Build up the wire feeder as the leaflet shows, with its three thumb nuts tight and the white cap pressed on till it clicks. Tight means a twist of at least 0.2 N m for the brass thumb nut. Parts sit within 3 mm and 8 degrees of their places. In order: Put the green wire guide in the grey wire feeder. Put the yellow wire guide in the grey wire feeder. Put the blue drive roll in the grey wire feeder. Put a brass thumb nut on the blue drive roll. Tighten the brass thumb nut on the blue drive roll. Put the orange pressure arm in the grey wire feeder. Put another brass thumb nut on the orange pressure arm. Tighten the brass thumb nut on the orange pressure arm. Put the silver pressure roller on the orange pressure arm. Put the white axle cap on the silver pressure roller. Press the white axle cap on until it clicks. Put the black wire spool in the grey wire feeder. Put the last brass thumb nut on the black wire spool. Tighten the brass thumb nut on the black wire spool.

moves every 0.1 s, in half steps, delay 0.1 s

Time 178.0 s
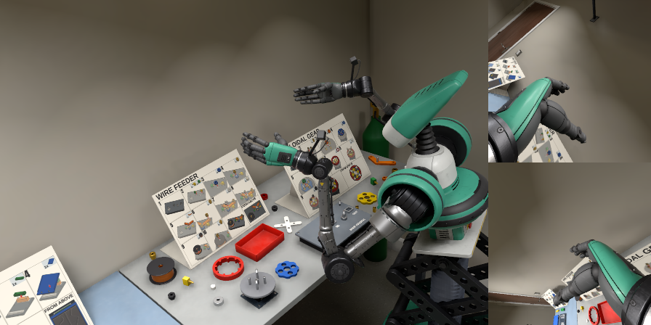C528 R536667689414489450449525582096t515488623i521606624m504606625r487607622l472604602e633724736 L491668610455486588583528548096t515512623i521394624m504394625r487393622l472396602e540767565

hold
B499504496
B496513488
B493522479
B492523478
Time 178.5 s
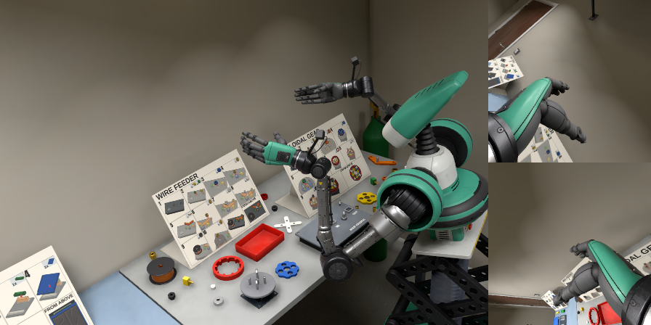C528 R538667689413489452451526583096t515488623i521606624m504606625r487607622l472604602e636724731 L490668612457486589585528545096t515512623i521394624m504394625r487393622l472396602e538767563

B494516485
hold
hold
R503502513 L503498513
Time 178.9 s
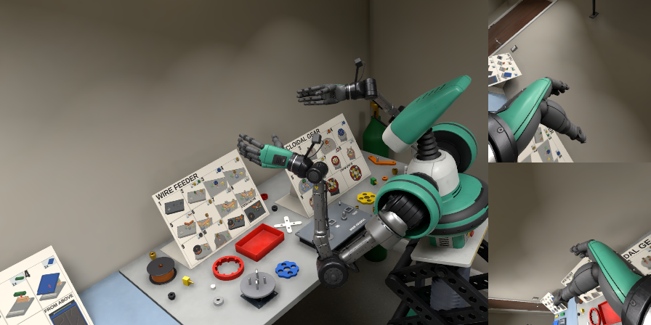C528 R538667686411489455454525585096t515488623i521606624m504606625r487607622l472604602e638724727 L489668610460486590586528543096t515512623i521394624m504394625r487393622l472396602e536767562

hold
hold
hold
hold
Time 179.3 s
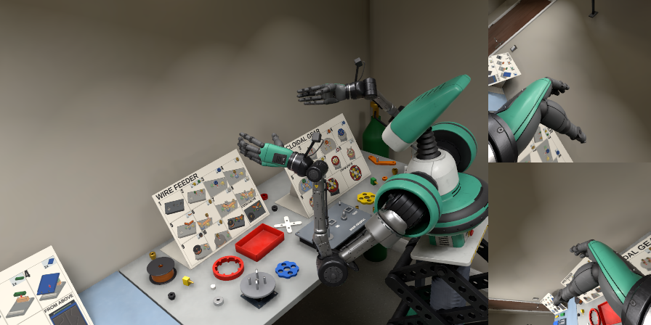C528 R538667685412489455453525585096t515488623i521606624m504606625r487607622l472604602e638724727 L489668610460486590586528543096t515512623i521394624m504394625r487393622l472396602e535767562

hold
hold
hold
hold
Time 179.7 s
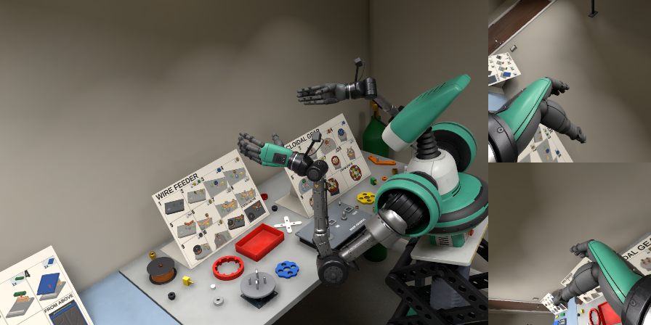C528 R538667686412489455453525585096t515488623i521606624m504606625r487607622l472604602e638724727 L489668610460486590586528543096t515512623i521394624m504394625r487393622l472396602e535767562

Ri499500500m500493500r500499500
Ri497500500m500467494r500480501l501492504
Ri495500500m501445473r501448487l503463506
Ri495500500m502450457r502438457l507439486
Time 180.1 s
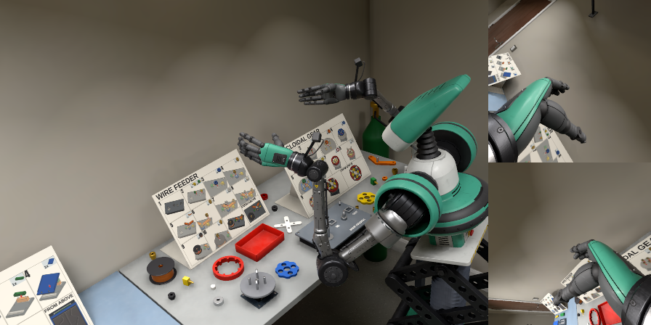C528 R538667686411489455454526585085t515488623i518605624m504571617r488581621l473591608e638724727 L489668610460486590586528543096t515512623i521394624m504394625r487393622l472396602e535767562

Rm502473461r502459447l506447460
Rr502487461l505474456
Rm500498493r501499488l500497474
Rm500499495r500500498l500500492
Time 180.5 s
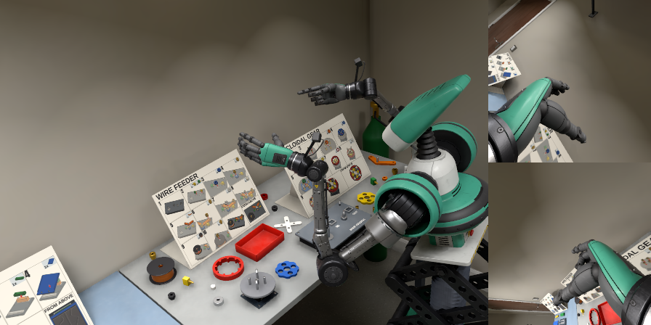C528 R538667686411489455454526585072t515488623i515605624m506544579r490540569l479539565e638724727 L489668610460486590586528543096t515512623i521394624m504394625r487393622l472396602e535767562

Rr500500498
Rr500500496l500500496
Rr500500498l500501497
Rr500500499l500501497
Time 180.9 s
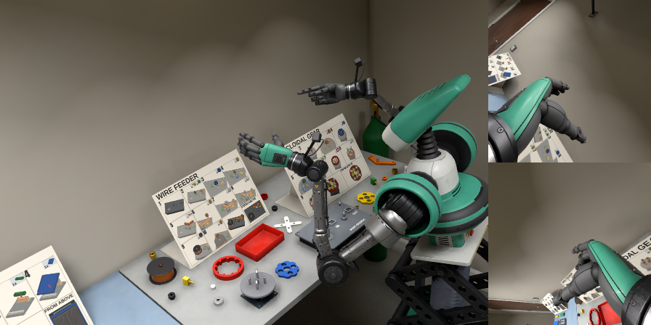C528 R538667686411489455454525585072t515488623i515605624m506543575r490540566l478539560e638724727 L489668610460486590586528543096t515512623i521394624m504394625r487393622l472396602e535767562

hold
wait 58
R511512501501500489500t500504501i500490502
R522526504502502474500t500510502i500484502
R539540508502506456500t500511501i500484501
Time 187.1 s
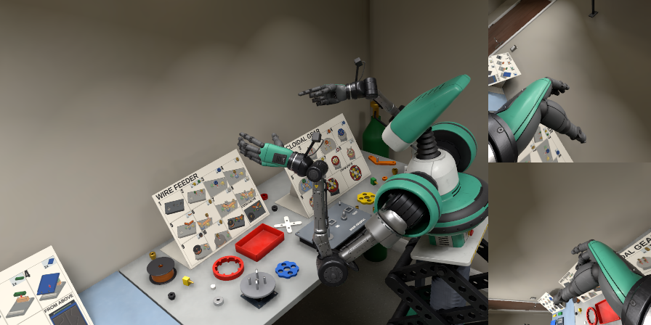C528 R540670687411497455456529585063t515492624i515596626m506543575r490540566l478539560e640723727 L489668610460486590586528543096t515512623i521394624m504394625r487393622l472396602e535767562

R549552509502508445500t500513500i500489500
R556564508504512437500t500510500i500489500
R558570509505516431500t500511500i500488500
R556570508505522431500t500512500i500489500e505436494
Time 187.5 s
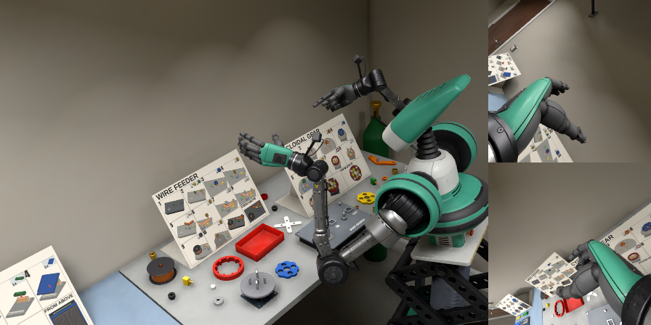C528 R552684689414536463479541589040t515507625i515580626m506543575r490540566l478539560e642715728 L489668610460486590586528543096t515512623i521394624m504394625r487393622l472396602e535767562

R556572508507526432500t500510500i500495500e513426491
R558574509510530434500t500510500i500495500e516422486 Le501500498
R558576509511532436500t500501500i500498500e517418479
R559584511512538439500t500508499i501487498m500500498r500500499l500500499e528412474
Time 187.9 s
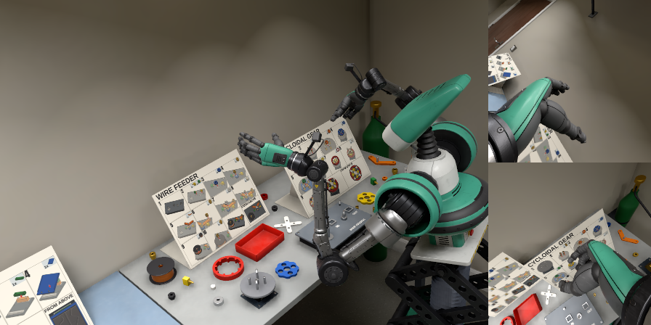C528 R565702691434573483516536592025t515518625i515573626m506543575r490540566l478539560e646699725 L489668610460486590586528543096t515512623i521394624m504394625r487393622l472396602e536767562

R559588516512542444500t500501500i500498500m500501500r500500499l501500500e534404463
R561596521513544451500t500504500r499500500e526418461
R562600524512546457500m500500501r500500501e512438466
R560606527512546466500e501454471
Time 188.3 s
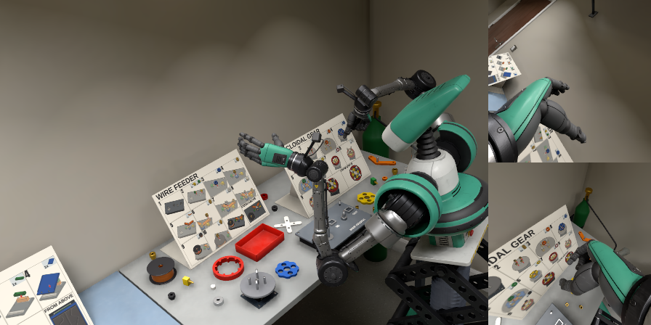C528 R578722697463592508554515583021t515521625i515571626m506544574r490540566l479539559e651683718 L489668610460486590586528543096t515512623i521394624m504394625r487393622l472396602e535767562

R558608531511544474500e495468478
R555608534508542484500e495488491
R555608538506542492500e496514509
R554608540504540495500e496536522
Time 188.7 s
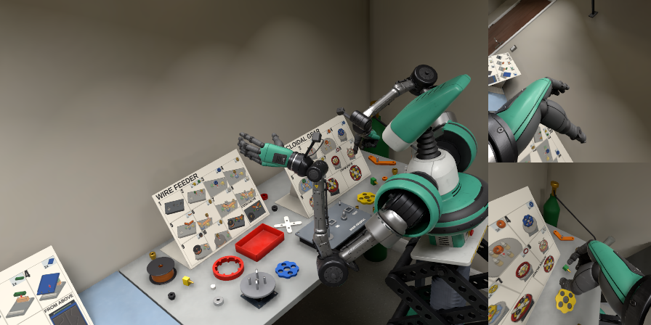C528 R591745704479595523578502562020t515522625i515571626m506543574r490540566l479539560e651680716 L489668610460486590586528543096t515512623i521394624m504394625r487393622l472396602e536767562

R550606538505538498500e498538526
R544596533504532500500
R536578527504526502500
R523560516502518501500
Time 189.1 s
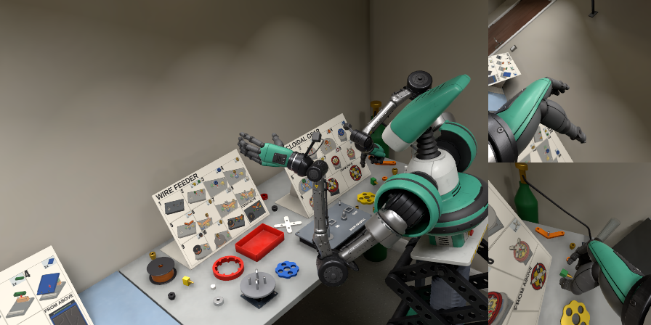C528 R600765712486594531591500542020t515522625i515571626m506543574r490540566l479539560e651688721 L489668610460486590586528543096t515512623i521394624m504394625r487393622l472396602e535767562

R512546508
R504530502500502500500e493522510
R500516500
R500506500
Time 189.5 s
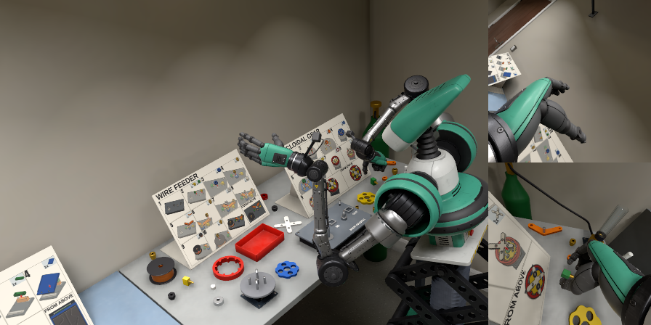C528 R602772713487594531592500538020t515522625i515571626m506543574r490540566l479539560e649692723 L489668610460486590586528543096t515512623i521394624m504394625r487393622l472396602e536766562

hold
hold
R510516498500504500500
R519534498501508498500
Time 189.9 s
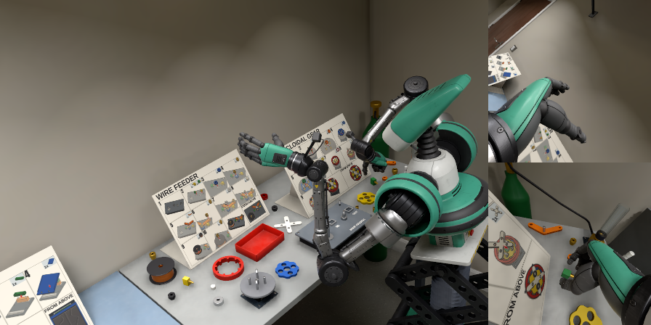C528 R603774713487594532593500538020t515522625i515571626m506543574r490540566l479539560e649693723 L489668610460486590586528543096t515512623i521394624m504394625r487393622l472396602e536767562

R516540499
R507538499498504499500t500504500i500496500
R503532499t500506500i500494500
R500526500500500500500
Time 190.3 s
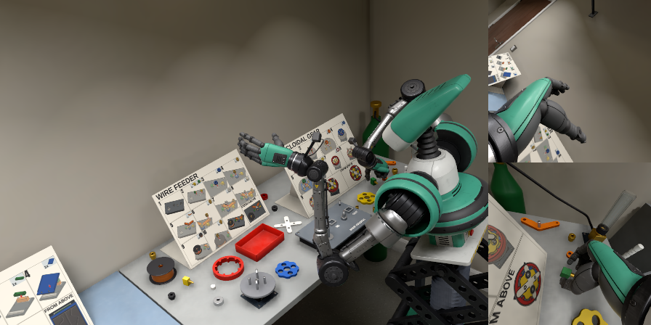C528 R605782713489594532594499534016t515525625i516568626m506543574r490540566l479539560e647697724 L489668610460486590586528543096t515512623i521394624m504394625r487393622l472396602e536767562

R500516500t500505500i500494500
Rt500505500i500494500
Ri500494500
Rt499504500i500494500
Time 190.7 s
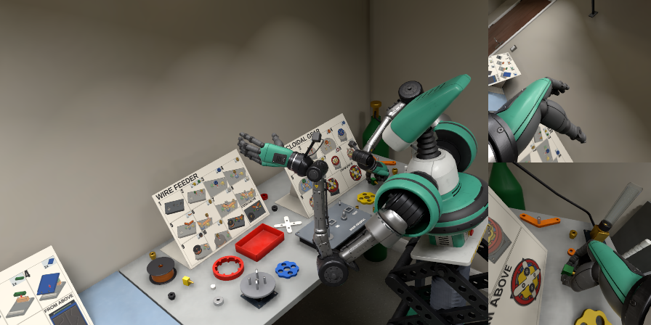C528 R605784713489594532594499535006t515531625i516561626m506543574r490540566l479539560e646698725 L489668610460486590586528543096t515512623i521394624m504394625r487393622l472396602e536767562

Rt500505500i501493500
Rt500505498i501495498r500500499
Rt501511496i502489495m500500497r500500497l500500498
Rt502517494i503483493
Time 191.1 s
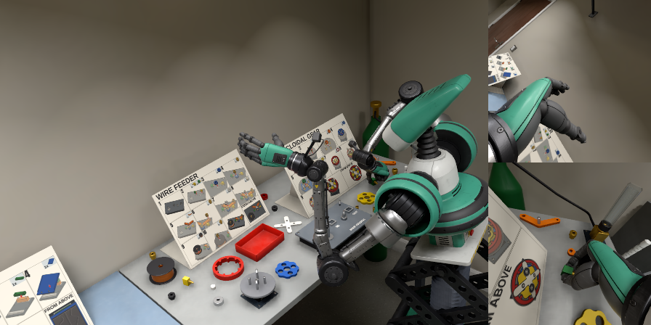C528 R605784713489594532594499535004t515532624i516558626m506543574r490540565l479539559e646698725 L489668610460486590586528543096t515512623i521394624m504394625r487393622l472396602e536767562

R500496500t502517494m500500497r500500497l500500497
R500474500m500500497r500500497
R497452496500498500500m500500497r500500497l501501498
R488442483497488501500i502483493m500500497r500500497l501501498
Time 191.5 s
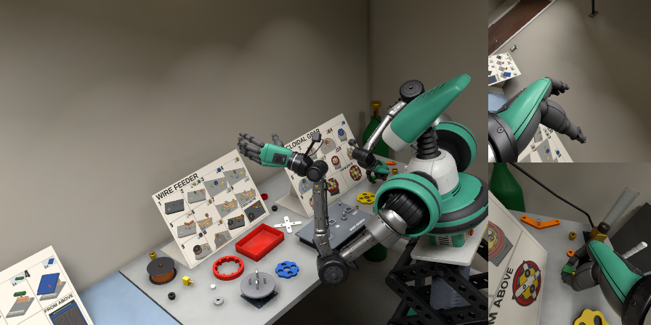C528 R605779713489594532594499535003t515533624i517558626m506544570r490540562l479540556e648696724 L489668610460486590586528543096t515512623i521394624m504394625r487393622l472396602e536767562

R476440468494474499500m500500497r500500497l501501498e501464485
R459438447491458500500
R445438431491444500500t502517495m500500497r500501497l500500498
R436444417494436499500
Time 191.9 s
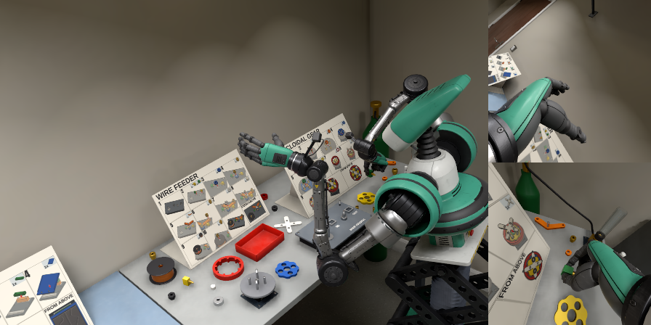C528 R596766702481596522580502560003t515533624i516558625m506544567r490540559l479541554e646688721 L489668610460486590586528543096t515512623i521394624m504394625r487393622l472396602e535767562

R431452413496432498500i503484494m500500497l500500498
R429462409498430499500e443466461
R428470407503428499500m500501498r499501499l500501499e440466455
R426476406506428501500e437472451
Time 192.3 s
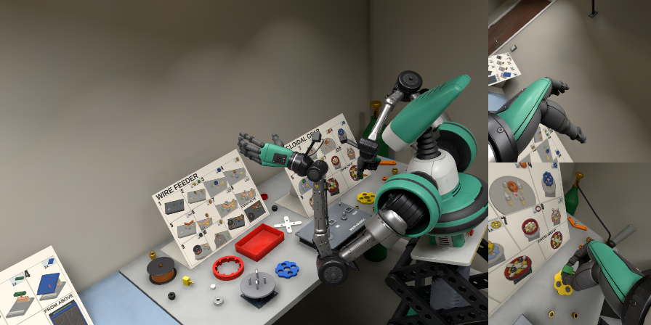C528 R582758683475596510542501591004t515533624i516558626m506544564r490541557l479541552e634681712 L489668610460486590586528543096t515512623i521394624m504394625r487393622l472396602e535767562

R426482406508428502500
R426488406506428501500r500502499
R426494406506428501500
R427502408503430504500
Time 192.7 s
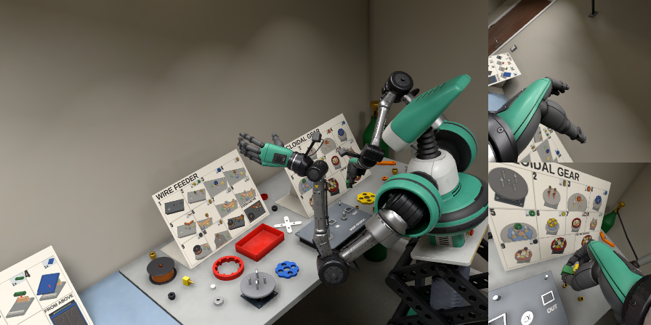C528 R566755662472596502491496599004t515533624i516558626m506545563r490543556l478542551e622678703 L489668610460486590586528543096t515512623i521394624m504394625r487393622l472396602e536767562

R428512411498430504500e465508476
R432522420494434504500
R439528430491440505500
R450534444489452504500
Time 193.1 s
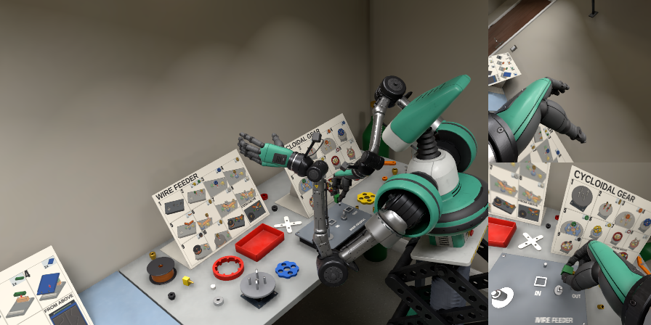C528 R553759645474595486447498585004t515533624i516558626m506545563r490543556l478542551e615681699 L489668610460486590586528543096t515512623i521394624m504394625r487393622l472396602e535767562

R463538457491464505500
R478542476494480504500
R491540491496492503500
R497530501
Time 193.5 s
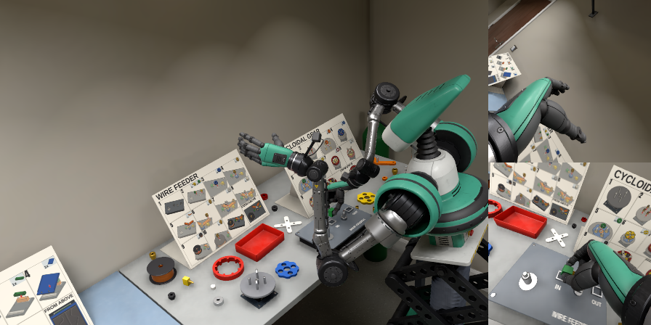C528 R548768638475594478433500574004t515533624i516558626m506545563r490543556l478542551e610687699 L489668610460486590586528543096t515512623i521394624m504394625r487393622l472396602e535767562

R501518503
hold
R500502500
Rt503517494
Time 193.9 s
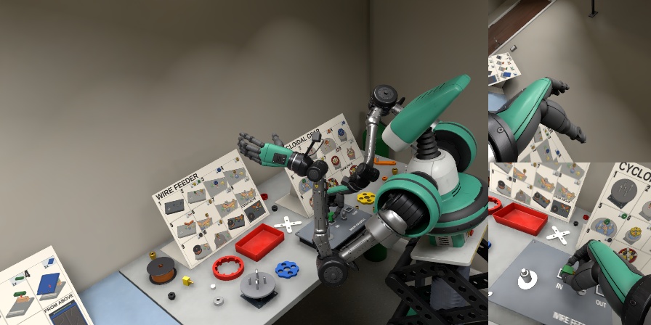C528 R548770638475594478433500574004t515533624i516558626m506545563r490543556l478542551e610688699 L489668610460486590586528543096t515512623i521394624m504394625r487393622l472396602e535767562

hold
hold
R501502498499508497500
R500506496500514496500
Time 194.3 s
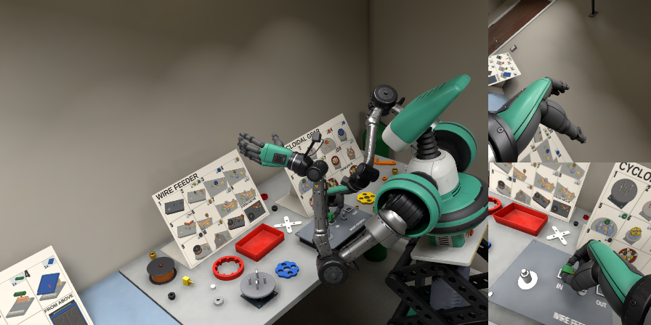C528 R548770638475594478435501576004t516533624i516558626m506545563r490543556l478542551e609688699 L489668610460486590586528543096t515512623i521394624m504394625r487393622l472396602e535767562

R500508496501512498500
R501510498500506500500
R500510500500502500500
R500510500
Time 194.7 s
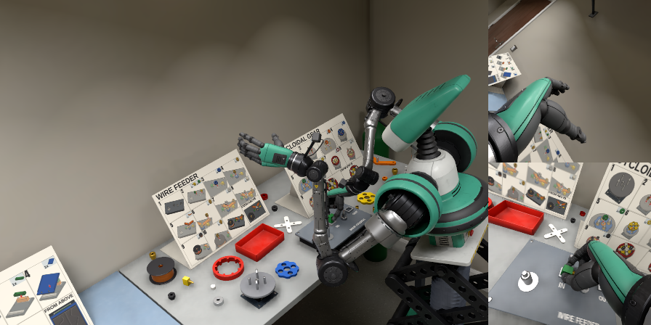C528 R548772638475595479439501579004t516533624i516558626m506545563r490543556l478542551e607689697 L489668610460486590586528543096t515512623i521394624m504394625r487393622l472396602e535767562

R500506500
hold
hold
hold
hold
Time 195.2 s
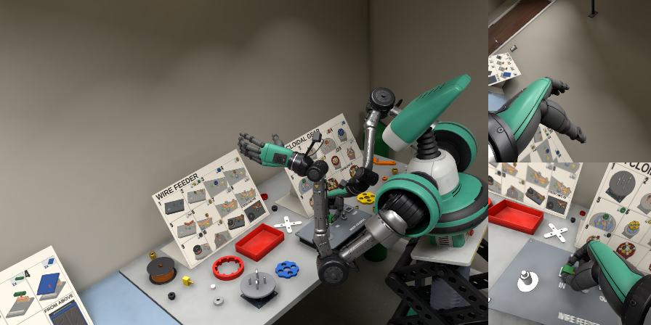C528 R547773638475595479439501579004t516533624i516558626m506545563r490543556l478542551e607690697 L489668610460486590586528543096t515512623i521394624m504394625r487393622l472396602e535767562

R500498500
R500492500
R500490500
R502492501
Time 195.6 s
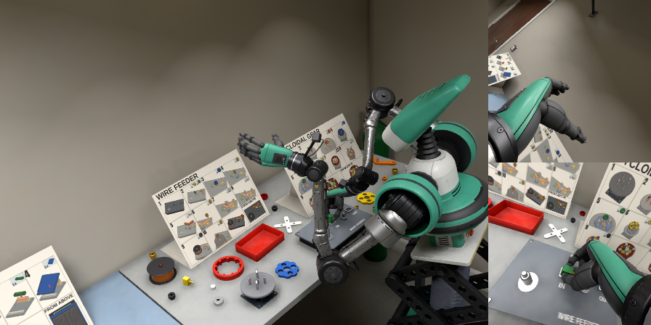C528 R547772638475595479439501579004t516533624i516558626m506545563r490543556l478542551e607689697 L489668610460486590586528543096t515512623i521394624m504394625r487393622l472396602e535767562

hold
R500496500
hold
hold
